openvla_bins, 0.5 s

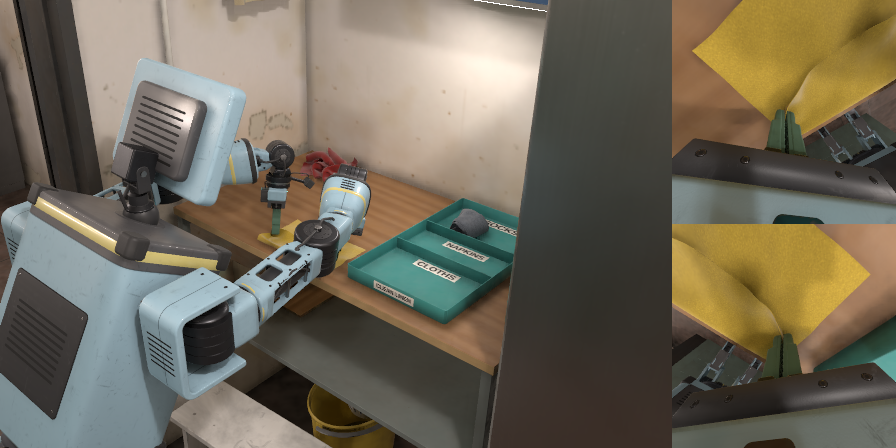R -7 80 1849, -21 90 37, 97 15 19, 2. L -165 15 1972, -7 96 26, 3 26 -97, 2. Base. Camera 969, 0 -88 -47

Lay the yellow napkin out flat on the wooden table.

132 128 128 134 134 120 36 128 125 131 139 129 123 36 128 128 128
